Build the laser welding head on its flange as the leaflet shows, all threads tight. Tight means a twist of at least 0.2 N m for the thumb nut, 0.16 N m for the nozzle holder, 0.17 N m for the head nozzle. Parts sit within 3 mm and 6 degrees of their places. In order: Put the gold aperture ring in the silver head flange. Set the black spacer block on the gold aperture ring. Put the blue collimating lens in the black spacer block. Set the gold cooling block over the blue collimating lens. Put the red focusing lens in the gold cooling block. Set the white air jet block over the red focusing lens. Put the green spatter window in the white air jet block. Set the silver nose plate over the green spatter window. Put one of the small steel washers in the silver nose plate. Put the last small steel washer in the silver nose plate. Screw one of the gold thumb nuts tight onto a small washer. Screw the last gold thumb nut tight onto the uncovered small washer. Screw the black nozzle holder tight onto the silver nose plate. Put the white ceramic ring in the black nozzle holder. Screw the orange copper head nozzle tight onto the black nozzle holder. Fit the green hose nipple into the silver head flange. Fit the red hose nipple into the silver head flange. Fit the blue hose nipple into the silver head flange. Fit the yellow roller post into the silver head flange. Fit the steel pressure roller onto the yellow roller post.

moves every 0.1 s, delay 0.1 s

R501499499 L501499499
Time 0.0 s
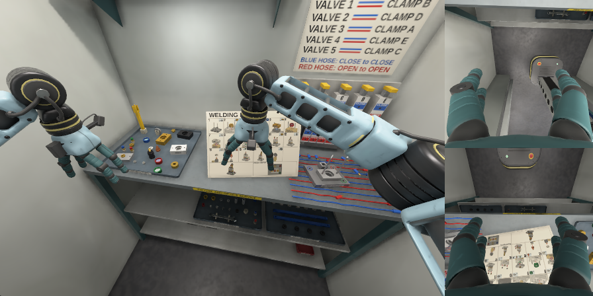C538 R519578333500600500401500516111t519434631i519566631m481566631r481434631e577546288 L416579322501600500599499484112t519566631i519434631m481434631r481566631e379557264

R501500498499499502500 L501500499
R502502497497497505500e507498498 L502501500501500500500t500499500i500501500m500501500r500499500
R503504496496496509500e512497496 L503502502502499500500t500497501i500505502m500505502r500495502e500501501
R504504495494495511500e515496495 L504503504504499500500t500493502i500511503m500511503r500489503
R504504494493495513500 L505505507505499500500t500497501i500505502m500505502r500495502e501504502
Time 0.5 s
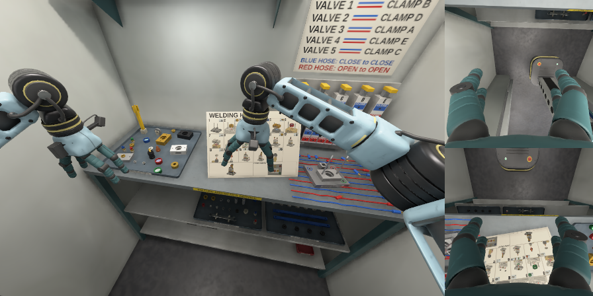C538 R519579333494600497401495513111t519434631i519566631m481566631r481434631e580546287 L416580323501600501599499485112t519564632i519436632m481436632r481564632e379557263

R504505494493495514500e515506496 L505506509506498500500t500493502i500511503m500511503r500489503
R504506494492495515500 L506508511506498500500t500499500i500500499m500500499r500500499
R504506494492495516500 L507508512507498501500t500493502i500511502m500511502r500489502
R504506494492495517500 L508509512507498500500t500501499i500498499m500498499r500502499
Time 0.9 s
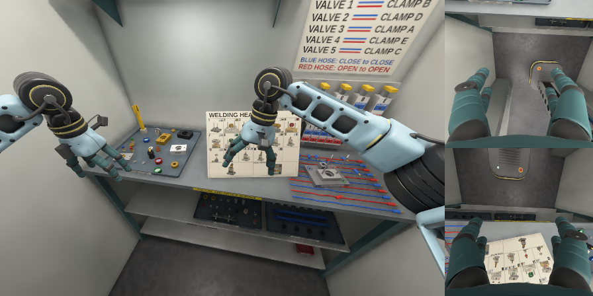C538 R520581331480597488402481508111t519434631i519566631m481566631r481434631e585549286 L418582326501600507599500486098t519559633i519444634m481444634r481556634e379557264

R505507493491496518500 L508509512508498500500t500491501i500514502m500514502r500486502
R505508493491496519500 L507508512508497500500t500503499i500497499m500497499r500503499
R504508493491497519500 L507508512508497500500t500491501i500515500m500515500r500485500
R505509493491497520500 L506509512508497500500t500503499i500494498m500494498r500506498
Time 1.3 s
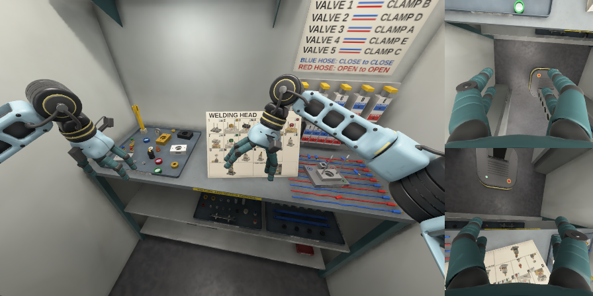C538 R520583329463590478407463506111t519434631i519566631m481566631r481434631e590555284 L420585330500599515599501489089t519555634i519450635m481450635r481550635e379558264

R505509493490498521500 L507510512508498500500t500491500i500511500m500511500r500489500
R506510492490499521500 L506510512508498501500t500505498i500493498m500493498r500507498
R505510491489500522500 L507509512508498501500t500495500i500508499m500508499r500492499
R505510491489501522500 L507509513508498500500t500504499i500493498m500493498r500506498
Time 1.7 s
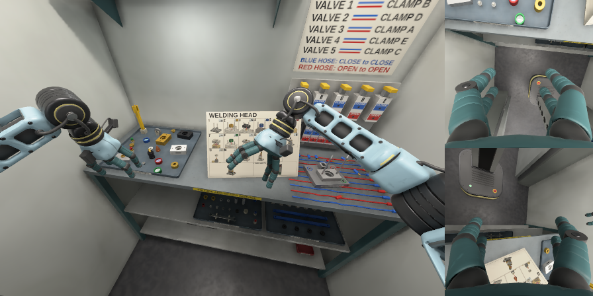C538 R521586327443575467419442510111t519434631i519566631m481566631r481434631e594563282 L422589335499597524600503492083t519552633i519453634m481453634r481547634e379558264

R504510492489501523500 L507509513508498500500t500496499i500504499m500504499r500496499
R504511492489502523500 L507509513507498500500t500504498i500490498m500490498r500510498
R504511492489504523500 L508509512507497500500i500493498m500493498r500507498
R505512491489505522500 L508509513508497500500t500503499
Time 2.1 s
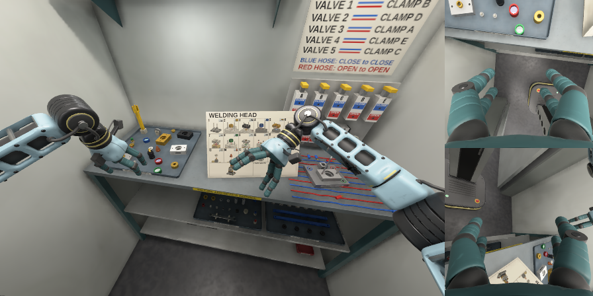C538 R521589325428557461433428518111t519434631i519566631m481566631r481434631e597572278 L423592339498595530600503494085t519552632i519451633m481451633r481549632e379560265

R505511491489506522500 L508510512508498500500i500498499m500498499r500502499
R505512490488506522500 L508509512508498500500t500497500i500503500m500503500r500497500
R505512490488508522500 L508509513508498500500t500492501i500512501m500512501r500488501
R504512490488509522500 L508509513508497500500t500496501i500505501m500505501r500494501
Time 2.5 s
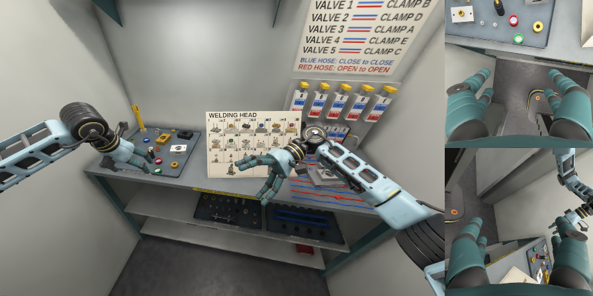C538 R522592322413530461456417533111t519434631i519566631m481566631r481434631e600582272 L426595345497592538600504498085t519551631i519450632m481450632r481550632e380561266

R504512490488510521500 L508509514508498501500t500490500i500514500m500514500r500486500
R504512489487510521500 L508509513508498501500t500501499i500496499m500496499r500504499
R504512489487511520500 L507509512508498501500t500501499i500496499m500496499r500504499
R504513489487512519500 L507509512508497500500r500507499
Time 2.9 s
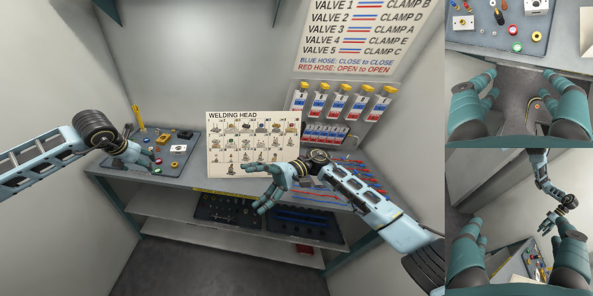C538 R523595319406508467477415546111t519434631i519566631m481566631r481434631e603591264 L428598349496589545600505500074t519546631i519456632m481456632r481544632e381564268

R504513489487513518500 L507509512507497500500t500501500i500499500m500499500r500502500
R504513488486514518500 L507509513507498500500t500499500
R504512488486514517500 L507509513508498500500r500499500
R504512488486515516500 L507509513508498500500t500497500i500503500m500503500r500496500
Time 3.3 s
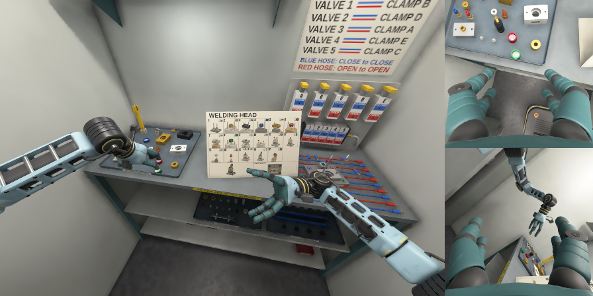C538 R524599317403485482501420560111t519434631i519566631m481566631r481434631e605598253 L430601353494586551600504503079t519548631i519453631m481453631r481548631e382566270

R503511488486515514500 L507509513508498500500t500491500i500512500m500512500r500487500
R503511488486515513500 L507510512508498500500t500496500i500504500m500504500r500495500
R502511488485515513500 L507510512508497500500t500488500i500516499m500516499r500484499
R502511488485516512500 L506509512508497501500t500502500i500497499m500497499r500504499
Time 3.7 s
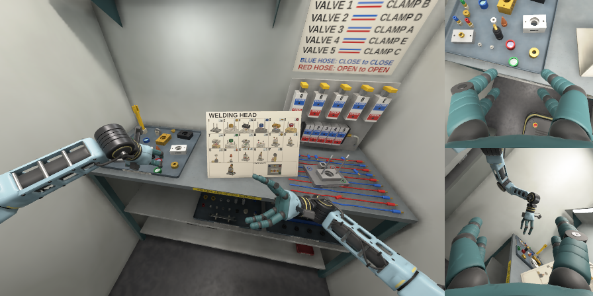C538 R525602314406467504526434570111t519434631i519566631m481566631r481434631e607603242 L432604358493581559600504507063t519540631i519461632m481461632r481538631e383569272

R502511488485516511500 L507509513508497501500t500501500i500498500m500498500r500503500
R503511489485516509500 L507510513507498501500t500505500i500493500m500493500r500507500
R502510489485515508500 L508510512507498500500t500501500i500498500m500498500r500502500
R502510489485515507500 L507510513508498500500
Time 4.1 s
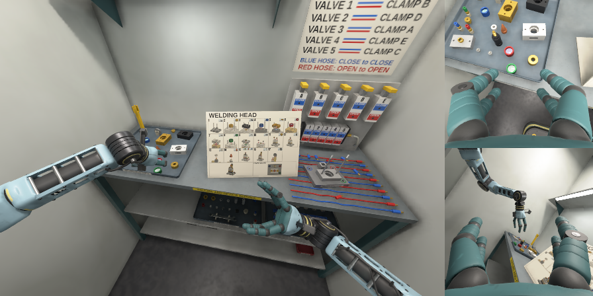C538 R526606311412460526545449574111t519434631i519566631m481566631r481434631e608606230 L434608363490576564599504510067t519542631i519459631m481459631r481541631e385572274

R502509489485515507500 L507510513508498500500t500499500i500501500m500501500r500499500
R502509489486515506500 L506510513508498500500t500497500i500504500m500504500r500495500
R503509489486514505500 L507510513508498500500t500492499i500512499m500512499r500488499
R503509489486513504500 L507509512508497500500t500496500i500506500m500506500r500494500
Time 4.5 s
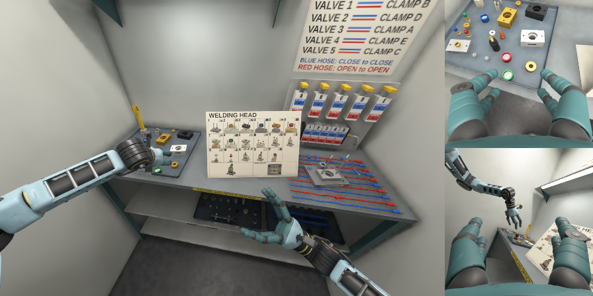C538 R527609309421460546559465572111t519434631i519566631m481566631r481434631e607606220 L436611368489570570599503512060t519538631i519462631m481463631r481537631e388576276

R502509490485513504500 L507509512508497500500t500499500i500501500m500501500r500501500
R502508490486513503500 L506509512507497501500i500497500m500497500r500504500
R501507490486512503500 L506509512507498501500t500499500i500498500m500498500r500502500
R502507491486511502500 L506509512508498501500t500499500
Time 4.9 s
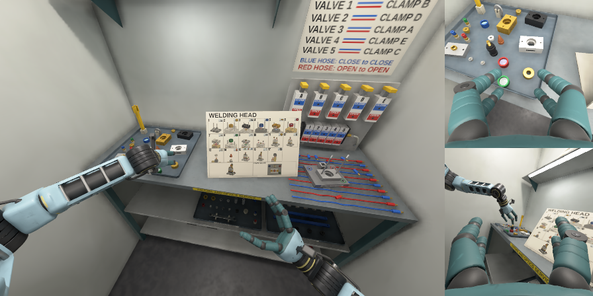C538 R528612306429466562570478568111t519434631i519566631m481566631r481434631e606606210 L438614372486565575599503516057t519537631i519464631m481464631r481536631e390580278

R502506491487511502500 L506510513508498500500i500501500m500501500r500499500
R502506492487510501500 L509510513508498500500t500497500i500505500m500505500r500495500e509505510
R501506492487510500500 L509510513508498500500t500493499i500511499m500511499r500489499e506488516
R501506492488509500500 L512509512507498500500t500496500i500505500m500505500r500495500e506470523
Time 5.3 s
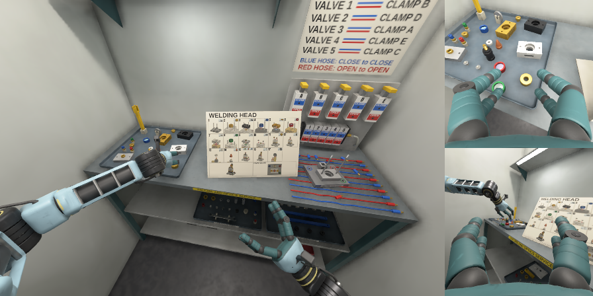C538 R528614304437475574578488562111t519434631i519566631m481566631r481434631e603606201 L440617377484558580598501518049t519533631i519468631m481468631r481532631e393581281

R501505492488508500500 L509509512507498500500t500499500i500499500m500499500r500501500e507456527
R501505493489508500500 L505508511506498500500e510452527
R501504493490507500500 L501507510506498500500i500497500m500497500r500502500e512454525
R501504494491506499500 L498505508504498500500r500501500e513462520
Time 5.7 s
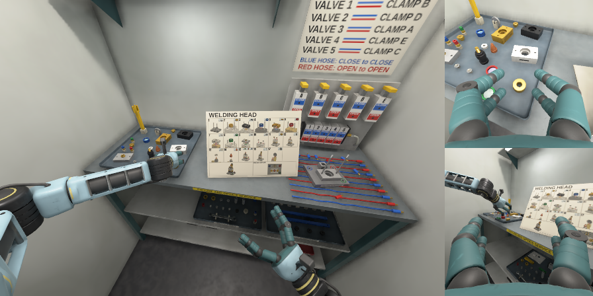C538 R529615302444484581582495556111t519434631i519566631m481566631r481434631e598605193 L443619380483553583598500520048t519532631i519468631m481468631r481532631e396568290

R501503494491506499500 L497504506503498501500e512471515
R501502495492504499500 L498502504
R501502496495503500500
R501501498
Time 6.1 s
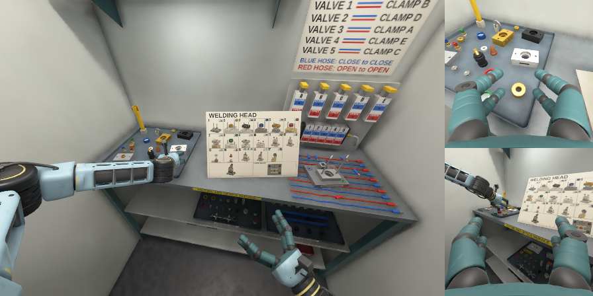C538 R529618301448493585586499552111t519434631i519566631m481566631r481434631e595605189 L443621383481550585598500522048t519532631i519468631m481468631r481532631e399562293

L500499499500500500500
L501499499
hold
hold
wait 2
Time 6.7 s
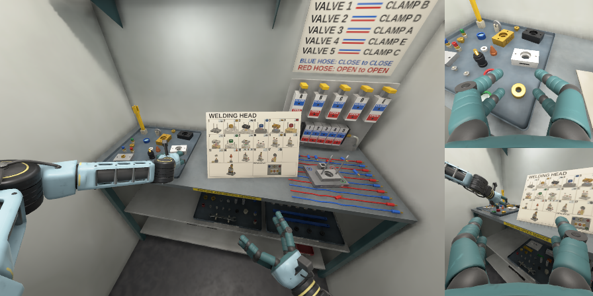C538 R529618301449493586586500551111t519434631i519566631m481566631r481434631e595605188 L443622383481550585598500522048t519532631i519468631m481468631r481532631e399561294

R499499498 L500499498
hold
hold
R500499499
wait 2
L500499500
L500500501
L499502502e503497503
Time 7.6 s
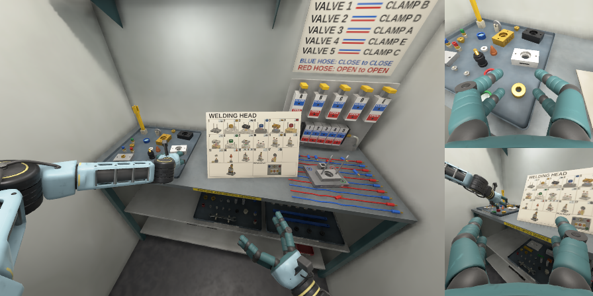C538 R529618301449493586586500551111t519434631i519566631m481566631r481434631e594605188 L443621383481550585598500522048t519532631i519468631m481468631r481532631e399561293

L499505504
L498507505e507496506
Re499502499 L498509506
L498511507e509496508
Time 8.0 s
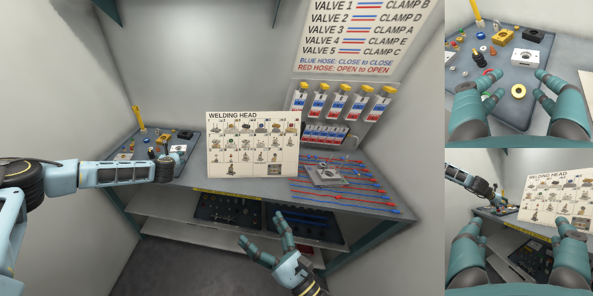C538 R529617301449493586586500551111t519434631i519566631m481566631r481434631e594605188 L442623385481550585598500522048t519532631i519468631m481468631r481532631e401560295

Re500503500 L498511508
L498511508
L499511507e512496509
L500514505e513495509
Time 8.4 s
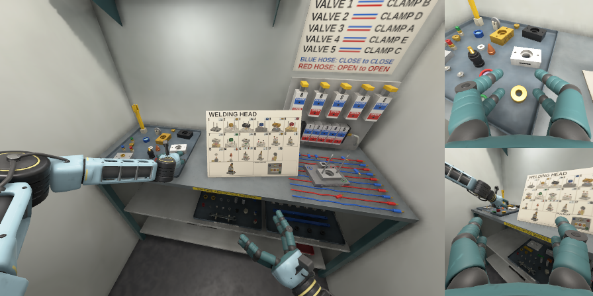C538 R529616301449493586586500551111t519434631i519566631m481566631r481434631e594605188 L442626387481550585598500522048t519532631i519468631m481468631r481532631e404559297

L499513503e514493509
Re500499501 L500512502
L499510500e511494507
L500509499
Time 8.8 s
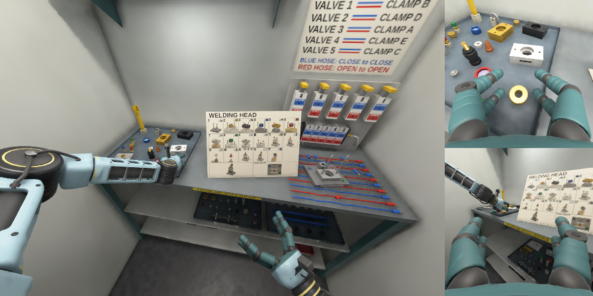C538 R529617301449493586586500551111t519434631i519566631m481566631r481434631e594605188 L441631388481550585598500522048t519532631i519468631m481468631r481532631e407558300

L500504500
hold
L500501499
hold
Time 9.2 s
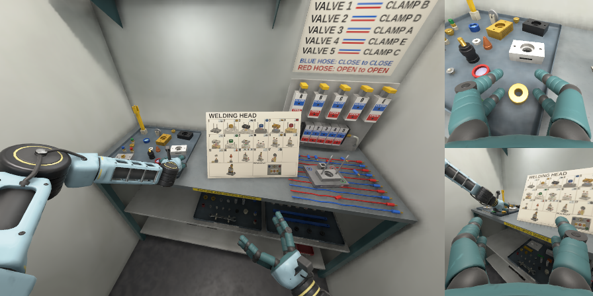C538 R529618301449493586586500551111t519434631i519566631m481566631r481434631e594605188 L441633389481550585598500522048t519532631i519468631m481468631r481532631e409558301

hold
Lt500497500i500504500m500504500r500496500e503497502
L500501498t500494499i500510499m500510499r500491499
Lt500488498i500518496m500518496r500482496
L500501498t500482496i500526492m500526492r500474492
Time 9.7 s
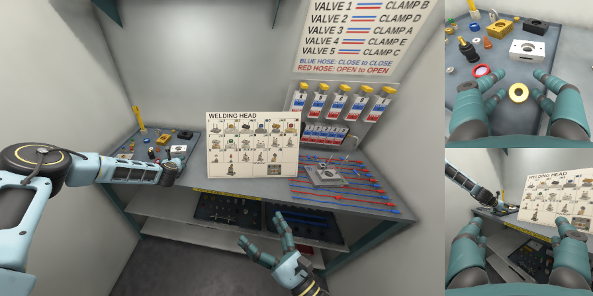C538 R529618301449493586586500551111t519434631i519566631m481566631r481434631e594605188 L441634388481550585598500522028t519524630i519479629m481477630r481524630e409557301

Lt500503501i500495501m500495501r500505501
Lt500509502i500487503m500492502r500508502
Lt500510503i500485504m500493502r500507502
Lt500503501m500497501
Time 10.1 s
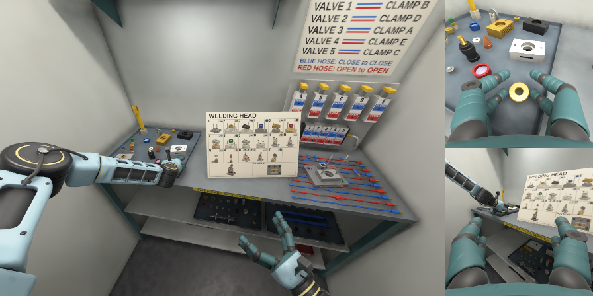C538 R529618301449493586586500551111t519434631i519566631m481566631r481434631e594605188 L441634388481550585598500522038t519528631i519473631m481471632r481527631e409557301

Li500500501m500501499r500501500
Lt500495499i500507499m500508498r500493499
Lt500491497i500515496m500516496r500486496
Lt500484495i500524492m500525492r500476492
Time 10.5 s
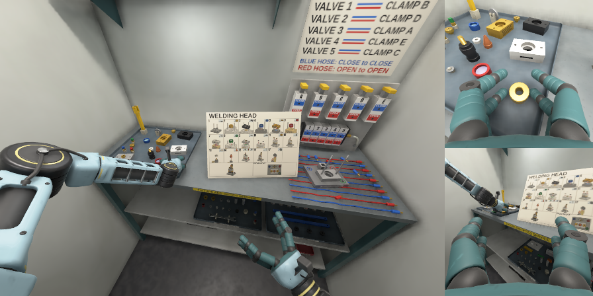C538 R529618301449493586586500551111t519434631i519566631m481566631r481434631e594605188 L441634388481550585598500522029t519524630i519479630m481476630r481524631e409557301

Lt500486496i500521492m500523492r500477492
Lt500504502i500491503m500500501r500501501
Lt500510504
hold
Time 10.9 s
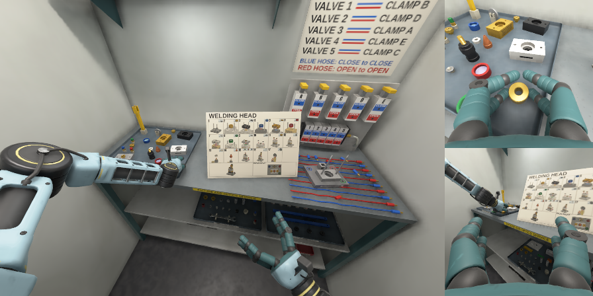C538 R529618301449493586586500551111t519434631i519566631m481566631r481434631e594605188 L441634388481550585598500522018t519519630i519485629m481476631r481524631e409557301

hold
hold
Lt500499500i500501500m500502500r500498500
Lt500496499i500507498m500507498r500493498
Lt500492498i500512497m500512497r500488497
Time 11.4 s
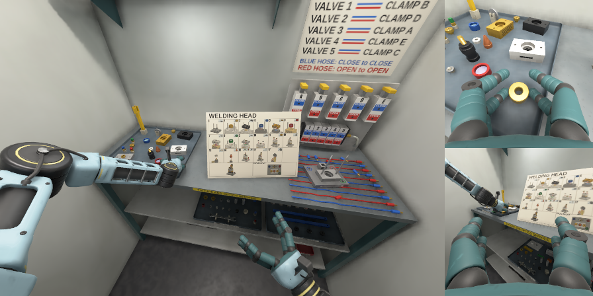C538 R529618301449493586586500551111t519434631i519566631m481566631r481434631e594605188 L441634388481550585598500522027t519522631i519479631m481476631r481524631e409557301

L500498499t500501501i500499501m500502500r500498500
L500497499t500503501
L500494499i500493502r500498500
L500492499
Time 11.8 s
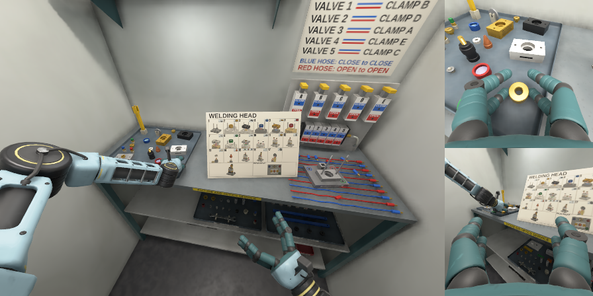C538 R529618301449493586586500551111t519434631i519566631m481566631r481434631e594605188 L441633388481550585598500522026t519522631i519479631m481476632r481524631e409557301

L501488499m500503499
L501485499m500504499r500496499e493499496
L500483499
L500482498m500501500r500499500e489500493
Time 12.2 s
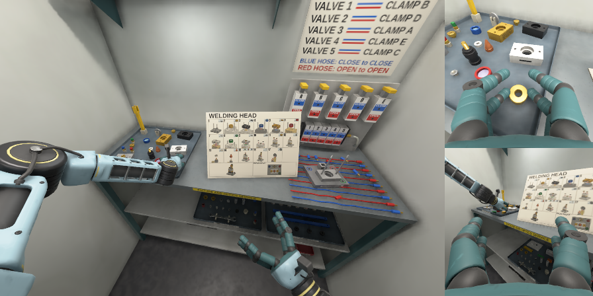C538 R529617301449493586586500551111t519434631i519566631m481566631r481434631e594605188 L441629388481550585598500522028t519522631i519478631m481478631r481521631e407556300

L500482499m500499500r500501500
L500483499
L500488499e494500496
hold
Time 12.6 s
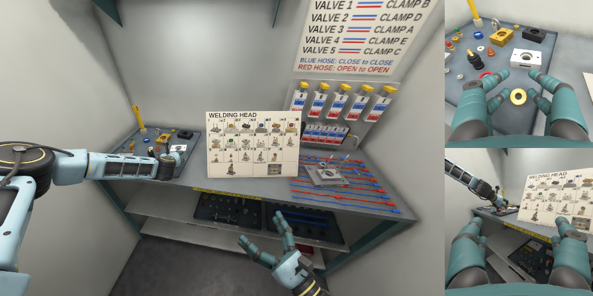C538 R529617301449493586586500551111t519434631i519566631m481566631r481434631e594605188 L442624388481550585598500522028t519522631i519478631m481478631r481522631e405554298

hold
L500498499
hold
hold
hold
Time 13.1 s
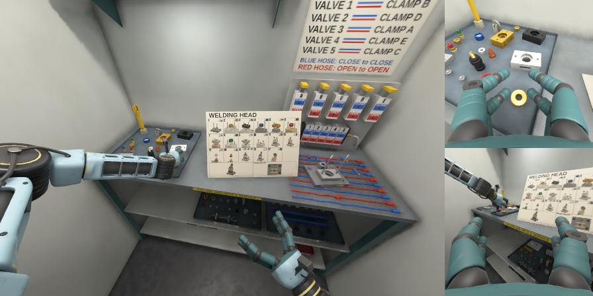C538 R529617301449493586586500551111t519434631i519566631m481566631r481434631e594605188 L441623388481550585598500522028t519522631i519478631m481478631r481522631e404555298

hold
L500500499t500501500i500499500m500499500r500501500
L500502499t500503500i500497500m500497500r500503500
L500503500
L500505500t500504500i500495500m500496500r500505500
L500507500
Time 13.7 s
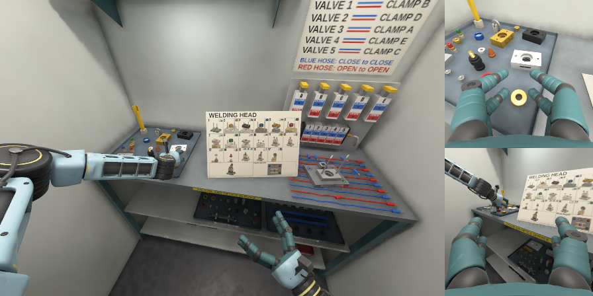C538 R529617301449493586586500551111t519434631i519566631m481566631r481434631e594605188 L441624388481550585598500522036t519526631i519474631m481474631r481526631e404555298

L500508499t500505500i500495500m500495500r500505500
L500510499i500496500
L500510500t500503500i500496500m500496500r500503500
L500510500t500502500r500502500
